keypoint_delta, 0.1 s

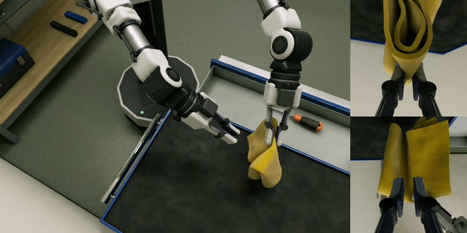R 108 628 287, 74 59 -32, 39 0 92, 12. L 208 615 270, -11 69 -71, 99 0 -15, 9. Camera 1766, -5 88 48, 100 5 0

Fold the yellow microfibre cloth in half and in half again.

R500500500 L500500500496499501504499500
